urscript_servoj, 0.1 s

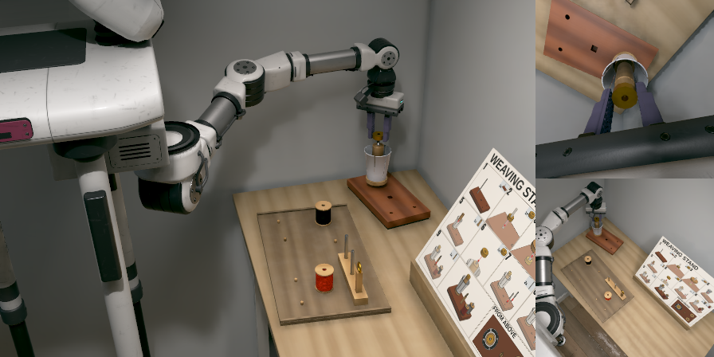R joints -60 102 98 57 76 90 -43, 801 352 1016, 0 0 -100, -74 67 0, 31. Torso joints 681. Base. Camera 208 -1185 1857, 16 85 -51, 98 -21 -4
servoj([-1.0551, 1.7818, 1.7147, 0.9936, 1.3193, 1.5665, -0.7548])
rq_move(184)
set_torso([0.681])
set_base([0.000, 0.000, 0.0000])

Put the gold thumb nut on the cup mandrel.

servoj([-1.0556, 1.7792, 1.7159, 0.9952, 1.3208, 1.5636, -0.7556])
rq_move(191)
